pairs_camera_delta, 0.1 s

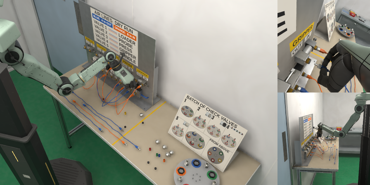R -61 -48 1873, 10 56 82, 70 55 -46, 0, tips 23 43 128, 25 67 131, 8 54 76, -13 52 67. Base. Camera 1464, 0 -71 -70

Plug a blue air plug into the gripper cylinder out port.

position x=+0 y=+0 z=+0 rotation rx=+0.0 ry=+0.1 rz=-0.2 thumb thumb_x=+1 thumb_y=+14 thumb_z=-8 index index_x=+3 index_y=-16 index_z=-10 middle middle_x=+0 middle_y=+0 middle_z=+0 ring ring_x=+0 ring_y=+0 ring_z=+0 | base forward=+0 left=+0 turn_left=+0.0
